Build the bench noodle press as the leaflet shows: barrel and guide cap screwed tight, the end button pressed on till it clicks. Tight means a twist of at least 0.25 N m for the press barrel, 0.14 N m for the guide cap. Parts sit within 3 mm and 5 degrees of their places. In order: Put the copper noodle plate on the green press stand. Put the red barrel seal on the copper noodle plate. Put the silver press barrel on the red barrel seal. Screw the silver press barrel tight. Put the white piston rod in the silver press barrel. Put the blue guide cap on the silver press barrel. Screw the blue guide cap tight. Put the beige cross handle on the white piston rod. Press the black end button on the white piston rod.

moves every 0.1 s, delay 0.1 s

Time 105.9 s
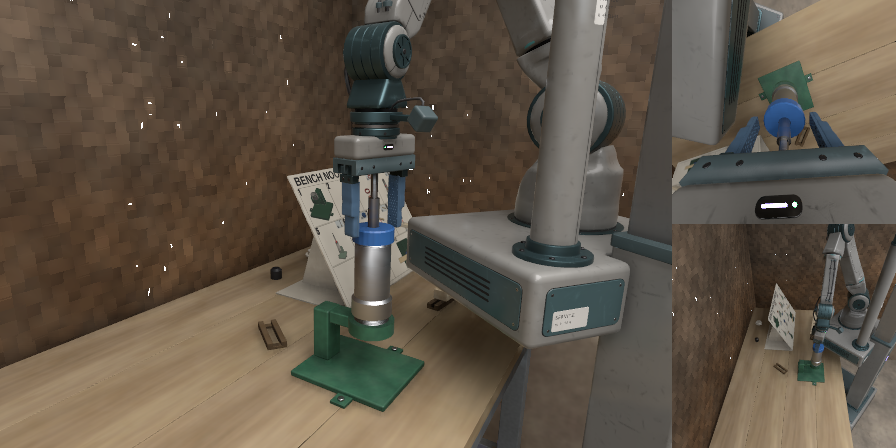C514 R513538408500600501429501429072e554413450

R500500500499446499500
R500500500500465500500
hold
hold
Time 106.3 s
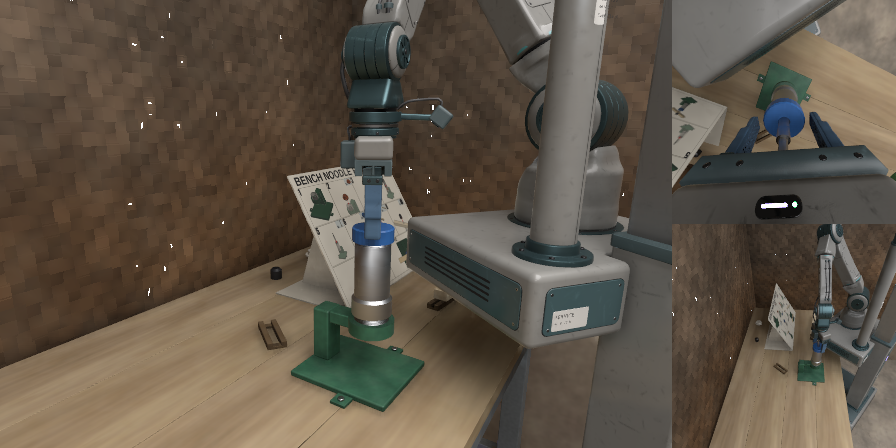C514 R512538408500600500491500400072e550419460

hold
hold
R500500500500500500460
R500500500500500500460
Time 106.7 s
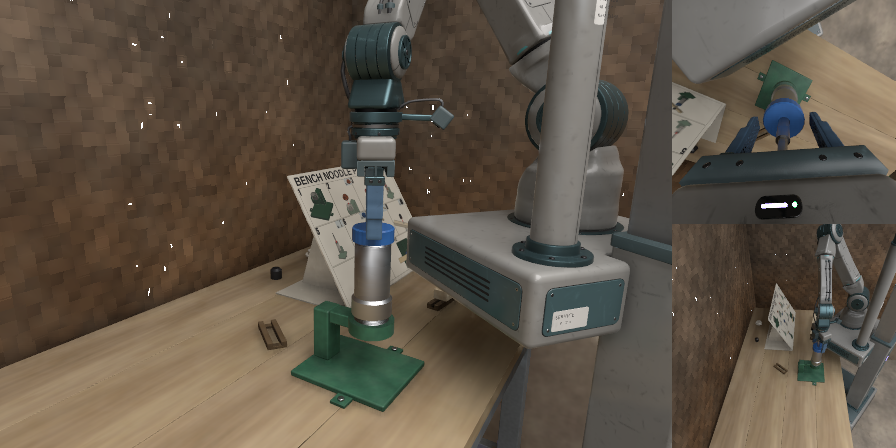C514 R512538408500600501493501400072e550418460

R500500500500500500460
R500500500500500500490
R500500500500500500490
R500500500500500500490
R500500500500512500500
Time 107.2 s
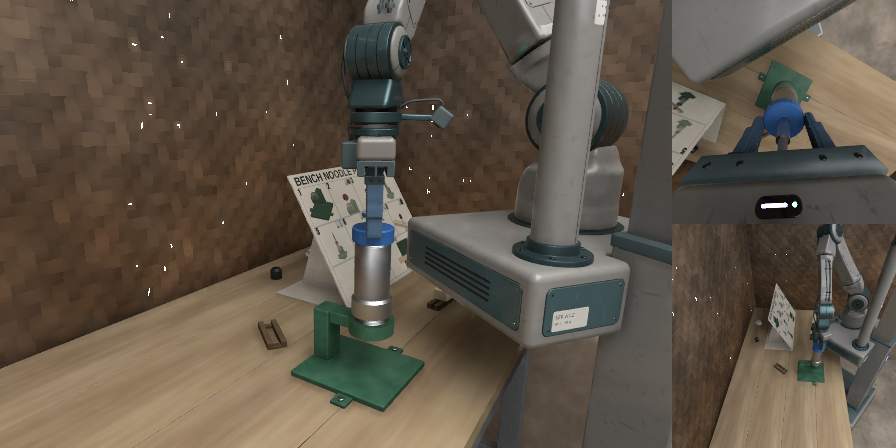C514 R512538408500600501493501400058e550418460

R501500500500534500500
R501500500500552500500
R501500500500559501500
R501500500500559501500
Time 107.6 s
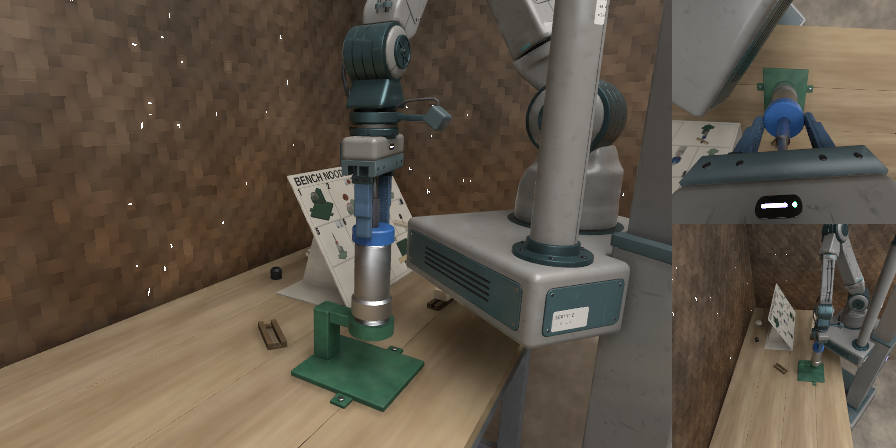C514 R512538408501600501446501416058e552416454

R501500500500559501500
R501500500500559501500
R501500500500559501500
R501500500500559501500
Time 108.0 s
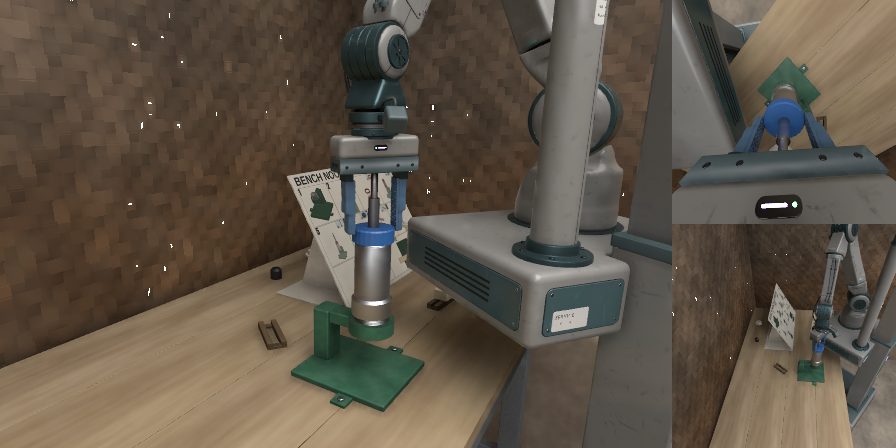C514 R512538408501600500401501483058e556412444

R501500500501559501500
R501500500501559501500
R501500500501559501500
R501500500501559501500
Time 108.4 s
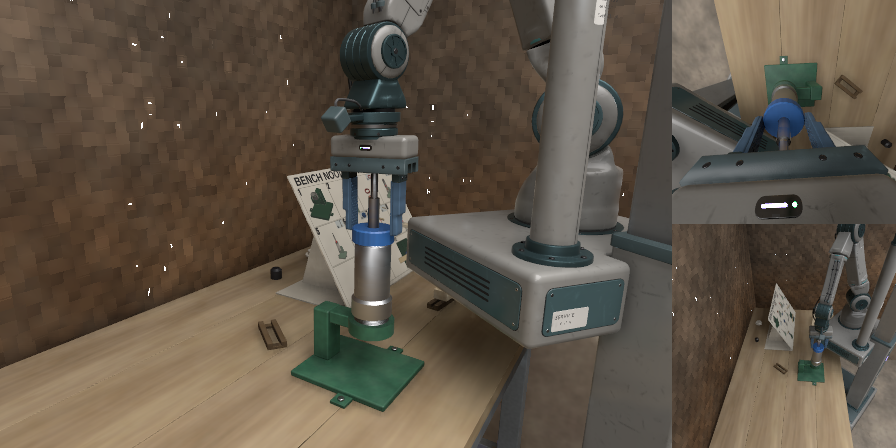C514 R512538408501600499421501561058e558410438

R501500500501559501500
R501500500501560501500
R501500500502560501500
R501500500502559500500
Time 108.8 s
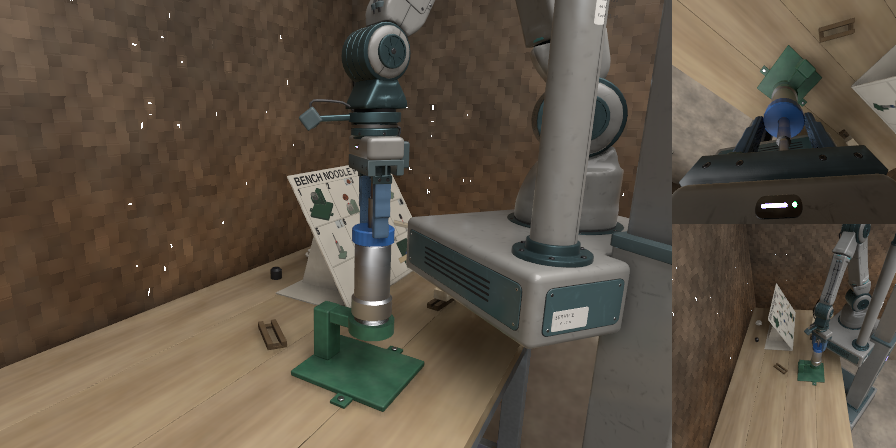C514 R512538408500600498492502600058e560409433

R501500500502559500500
R501500500501559499500
R501500499501559499500
R501500499501559499500
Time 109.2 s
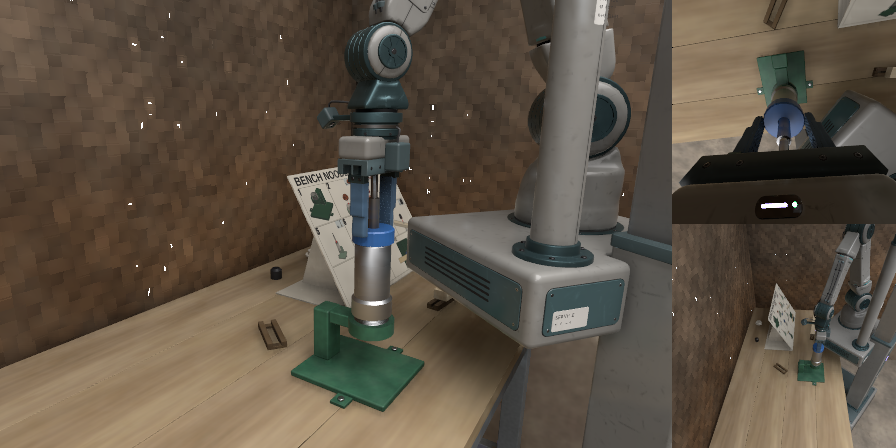C514 R512538408499600499568502573058e561408429

R501500499501559499500
R501500499501559499500
R501500500501559499500
R501500499500547499500
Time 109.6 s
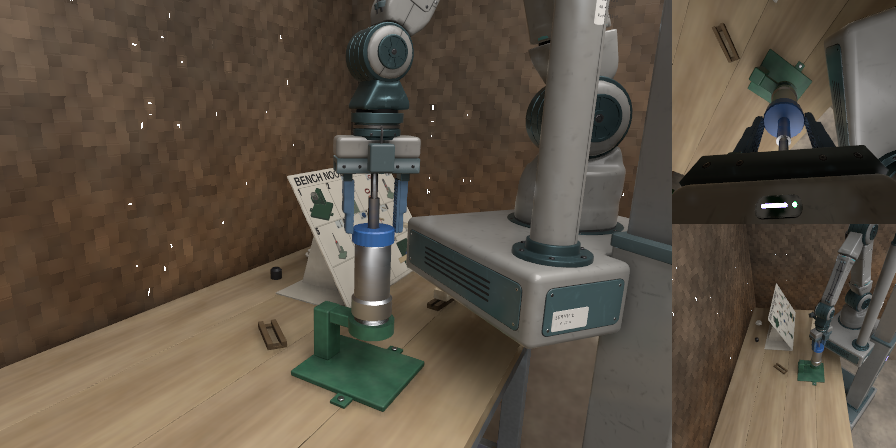C514 R512538408498600500600502500058e562408426

R501500499500525499500
R501500499500507499514
hold
R500500500
